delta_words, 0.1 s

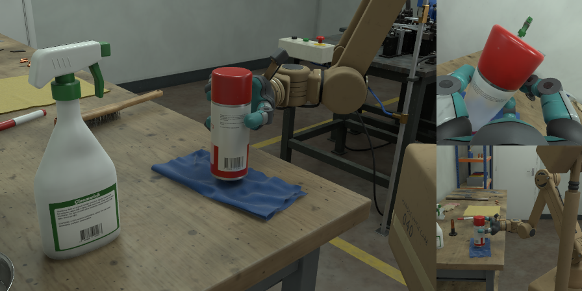R 9 246 731, -65 0 -76, -76 -1 65, 59, tips 0 -66 119, 23 13 115, -23 13 116. Camera 1273, 1 39 92, 100 -2 0

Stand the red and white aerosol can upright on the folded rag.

R right 0 tipaway 0 close 16t500524499i500487497m504487495
